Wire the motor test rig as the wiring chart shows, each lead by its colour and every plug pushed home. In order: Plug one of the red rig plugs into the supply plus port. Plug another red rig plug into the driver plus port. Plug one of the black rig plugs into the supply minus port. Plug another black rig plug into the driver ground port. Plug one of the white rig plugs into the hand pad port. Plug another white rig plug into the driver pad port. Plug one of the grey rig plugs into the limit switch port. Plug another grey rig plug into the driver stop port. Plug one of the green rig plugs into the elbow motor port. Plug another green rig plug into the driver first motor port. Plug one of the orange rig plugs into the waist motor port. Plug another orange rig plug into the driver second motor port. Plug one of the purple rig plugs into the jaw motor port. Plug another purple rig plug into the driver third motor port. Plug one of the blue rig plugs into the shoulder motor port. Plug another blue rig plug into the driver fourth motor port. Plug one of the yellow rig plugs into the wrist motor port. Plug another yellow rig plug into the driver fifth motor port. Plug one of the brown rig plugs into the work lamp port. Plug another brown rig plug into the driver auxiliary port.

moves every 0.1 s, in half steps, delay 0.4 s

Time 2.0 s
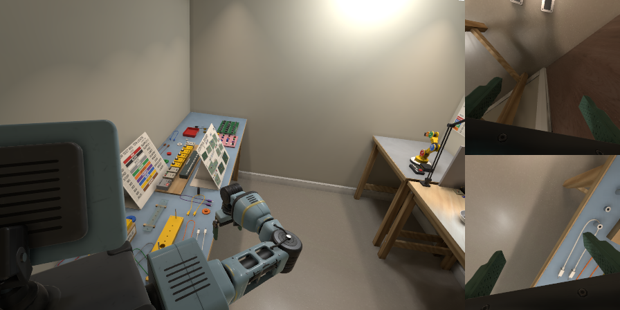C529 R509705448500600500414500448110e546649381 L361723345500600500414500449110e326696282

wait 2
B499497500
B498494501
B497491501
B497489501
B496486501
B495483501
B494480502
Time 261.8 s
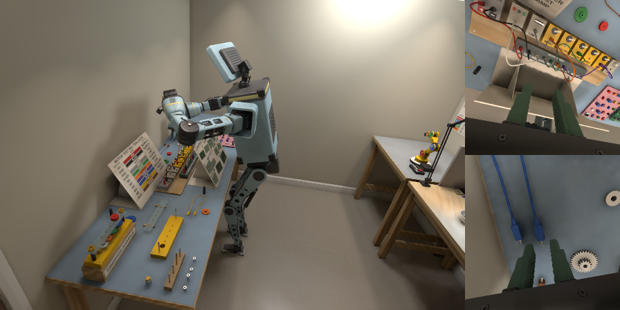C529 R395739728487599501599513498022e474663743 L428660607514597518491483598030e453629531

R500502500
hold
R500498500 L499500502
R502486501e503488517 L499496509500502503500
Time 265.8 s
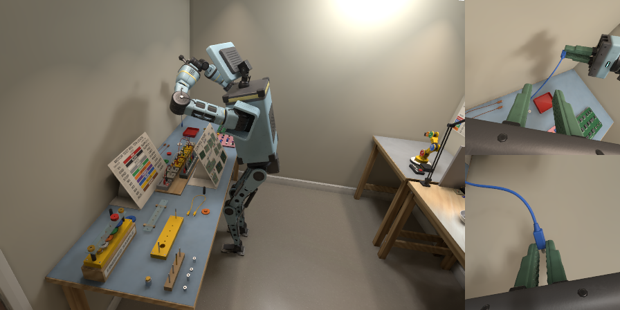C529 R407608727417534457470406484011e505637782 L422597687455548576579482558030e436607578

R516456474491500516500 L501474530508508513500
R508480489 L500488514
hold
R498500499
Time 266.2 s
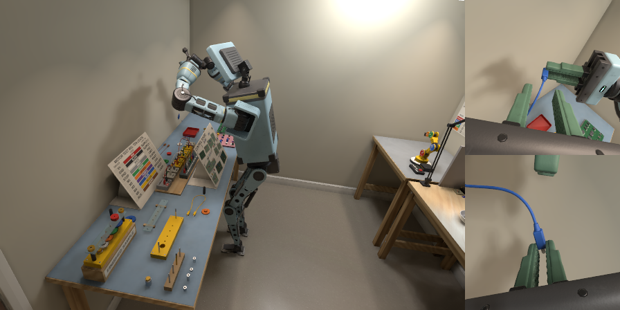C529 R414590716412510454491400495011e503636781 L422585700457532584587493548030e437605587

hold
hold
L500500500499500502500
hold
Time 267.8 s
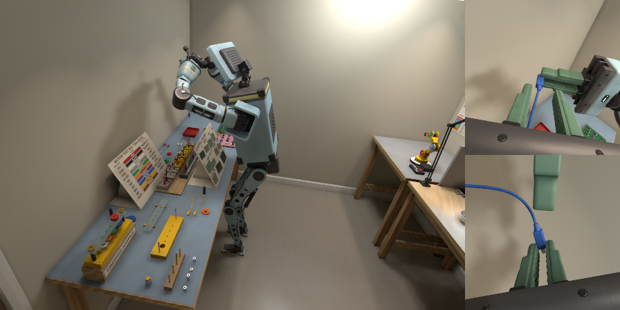C529 R415587714412506454494400497011e502636781 L421584703457530585589495546030e437605589

L490506515499500502500
L494504508499500502470
hold
L500500503
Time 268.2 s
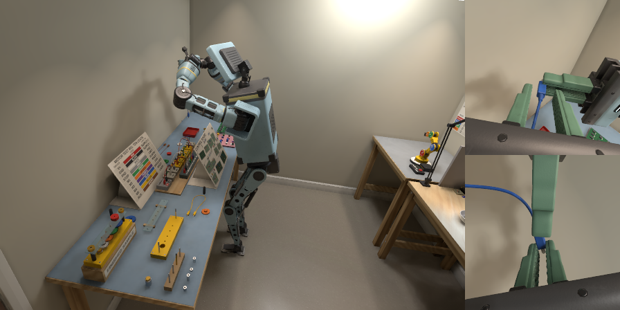C529 R415587714412506454494400497011e502636781 L417587709456529585588497547030e437606594

hold
R500500500500500500521
L500500500
hold
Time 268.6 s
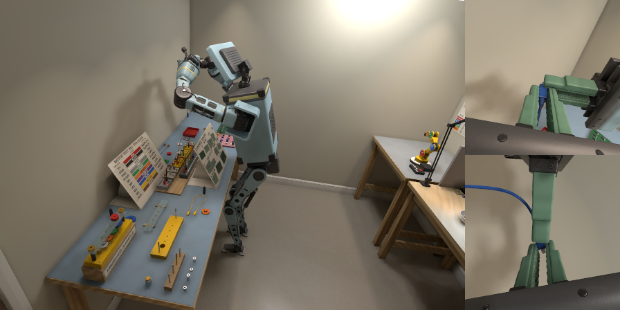C529 R415587714412506454494400497011e502636781 L416587710456529585588498547012e437606595

hold
R502500501
R511500505
R522500511
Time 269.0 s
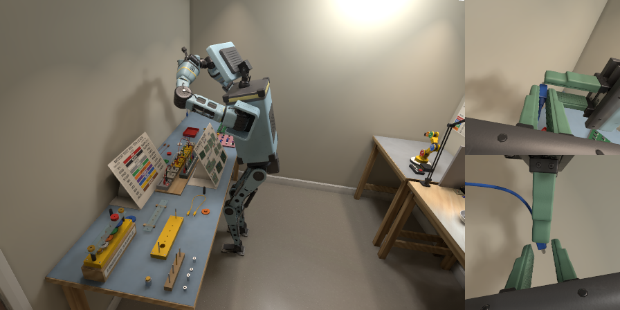C529 R415587714412506454494400497032e502636781 L417587711456529585588498547011e437606595

R536504515503498500500
R545510517508498499500
R549526510518494498500
R548548497528490495500
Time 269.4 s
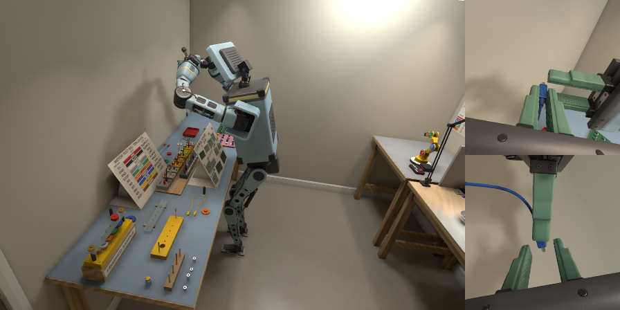C529 R417587716412506454494400497032e504636782 L416587710456529585588498547011e437606595

R540566484539484493500e537492514
R531580473547482492500e520488507
R527586468551482490500
R530588467551480490500
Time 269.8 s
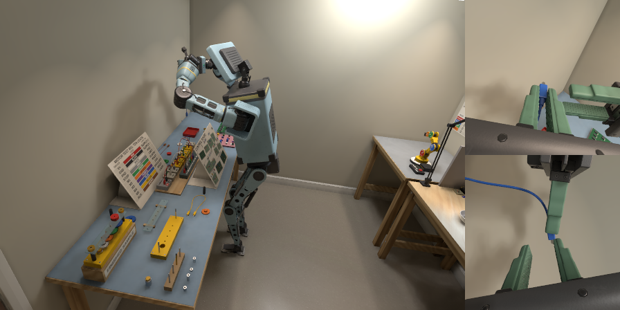C529 R427593717414514451493402484032e514636787 L417587711456529585588498547011e437606595

R529588469551480490500
R529590469553480491500
R525588471553480491500
R521588471551482490500
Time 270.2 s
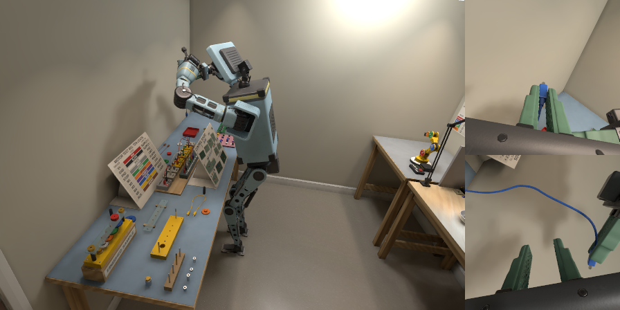C529 R434611711422538450492414449032e516634788 L416587710456529585588498547011e437606595

R511588471551482490500
R502586470553480491500
R495584469553482491500
R492582470551482490500
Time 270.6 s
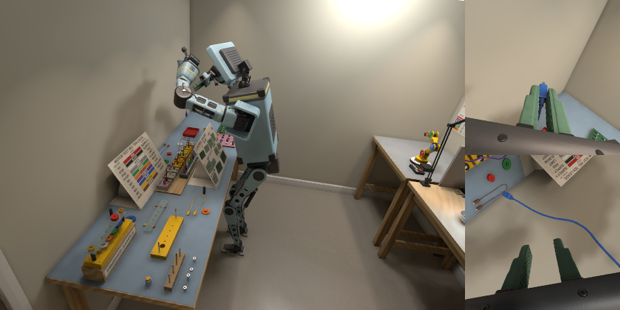C529 R439630705433561458496441419032e510635785 L417587711456529585588498547011e437606595

R491576471547484492500e435496457
R493566475541486494500
R495546482531490495500
R498530489520492497500
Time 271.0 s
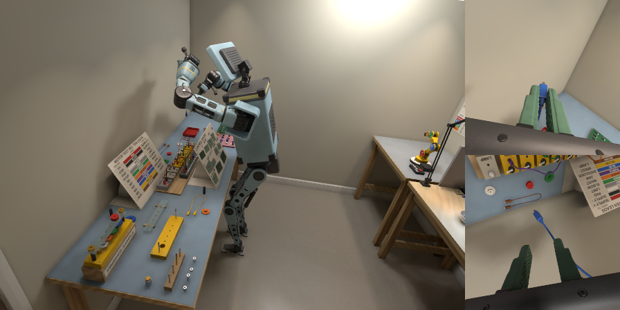C529 R439649698442578477506476403032e496635777 L416587711456529585588498547011e437606595

R498514496508496499500
R500506500
hold
hold
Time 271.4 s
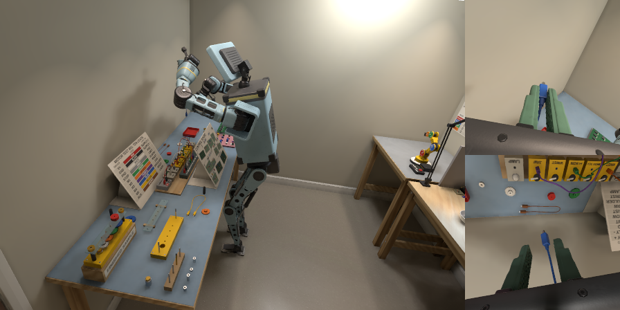C529 R437659694447584491514499401032e486635770 L416587710456529585588498547011e437606595

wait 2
R493502500500494500500
R486508500502484501500
R478514499500474503500
R472520498498466503500
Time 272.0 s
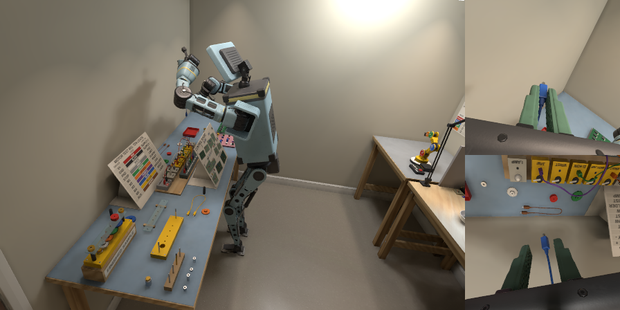C529 R437660694447584492515500401032e486635770 L416587710456529585588498547011e437606595

R468522497498468503500
R471522496500474503500
R477520494500484503500
R483518493499492502500
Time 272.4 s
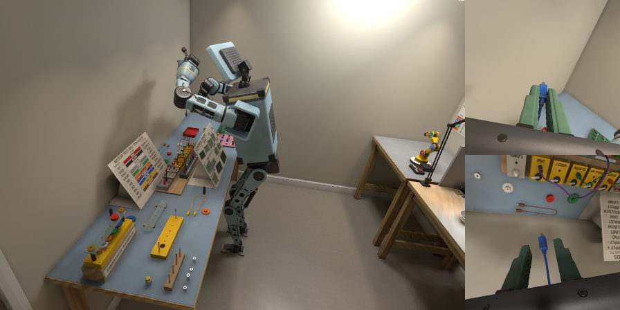C529 R433663694448584482532500405032e489638772 L416587710456529585588498547011e437606595

R489512495
R495506497
R498504499
R498502499
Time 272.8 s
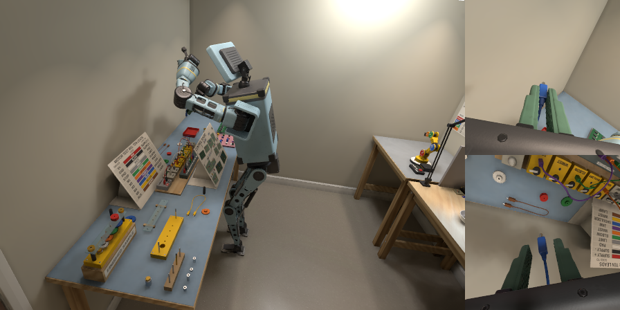C529 R428668693450583475545500411032e490641772 L416587710456529585588498547011e437606595

hold
R500500500500500500468
hold
hold
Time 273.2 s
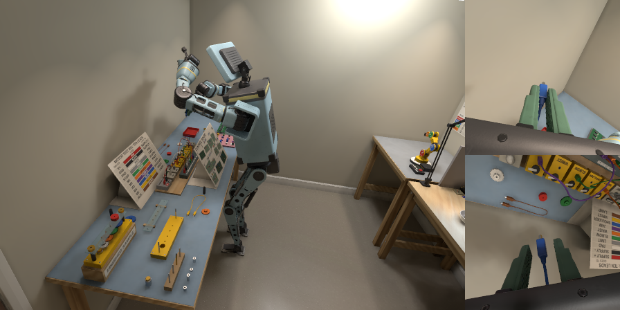C529 R427668692450583475545500411032e489642771 L417587710456529585588498547011e437606595

hold
hold
hold
R505504496500492500500 L501514488496496495500
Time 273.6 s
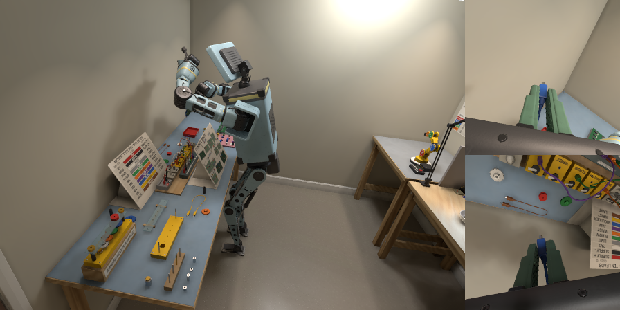C529 R427668692450583475545500411011e489642771 L416587710456529585588498547011e437606595

R510510492500482500500 L502530472492490490500
R518518488501470498500 L503556451487484481500
R524526483503458500500 L504574435480480473500
R529530479503450500500 L505588423473476469500
R532532479501446498500e513508509 L507594417471474468500e499498460
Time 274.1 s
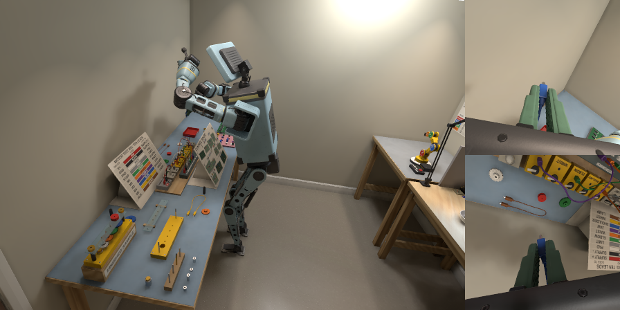C529 R428670691451583472550500414011e490643772 L417590708454533582587496550011e437607594

R534532480501446498500 L510596416473472466500
R534532480500446500500 L511594415471472465500
R534532480500446500500 L511594415471474465500
R533534481501446498500 L512594413473474466500
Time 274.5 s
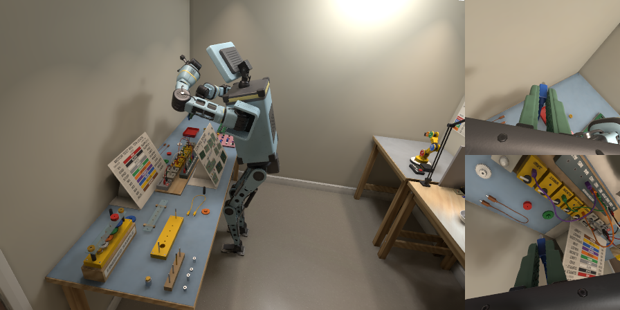C529 R434676687464584459577501436011e493645774 L418608692451556567575489565011e436608585

R533532481503446500500 L512594413473474466500
R534532483503446500500 L512594413471474465500
R536532484503446500500 L514592414471472465500
R535534485501448498500 L516592416473472466500e501524467
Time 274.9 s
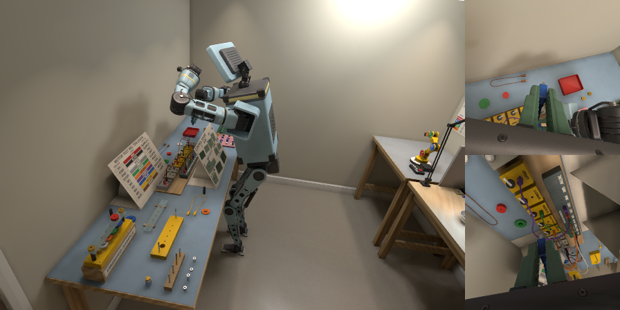C529 R441683683484584448596501472011e494648773 L421628674457579544557487581011e435611578

R531540487501452498500 L514592422475476470500
R525552488503458500500 L511594432478480475500
R517574493503470500500 L508602454484486481500
R509588494500482500500e500534486 L506606475491492489500
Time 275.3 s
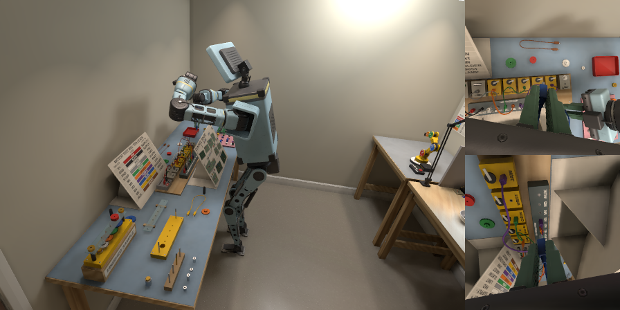C529 R449690680506585447599500511011e491652770 L424648655472594519537492593011e435617571

R504592491e502536484 L502598484
R495582482e498536479 L496582485
R489562468 L493558478
R485544452 L490540469
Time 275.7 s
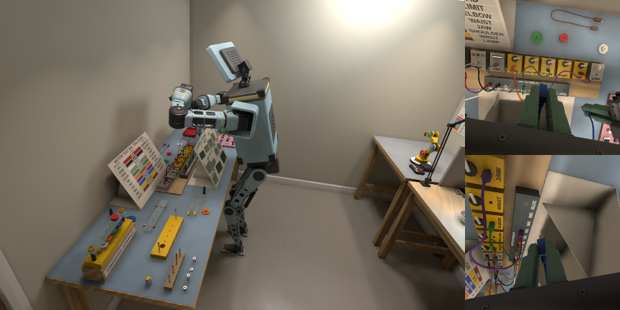C529 R453705678519585451594500535011e489659766 L426670645485599505526499597011e435627566

R483530444 L488522462
R483524441 L487516459
R483518441 L488514462
R484516447 L488512465
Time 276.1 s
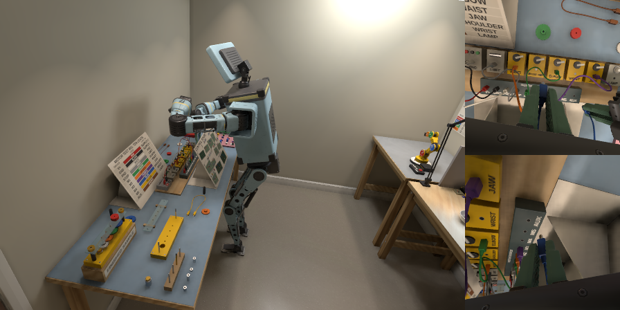C529 R451719671519585451594500535011e487666759 L424684640485599504526500597011e437634560

R487514459 L492510473
R491510474 L495506482
R496504488
hold
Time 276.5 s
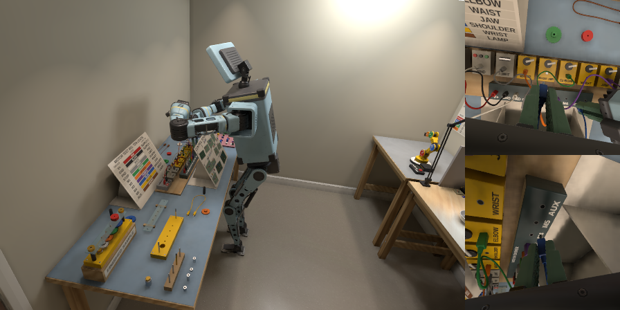C529 R447723659519585451594500535011e481669748 L422687631485599505526499597011e440636553

L500500500
hold
hold
hold
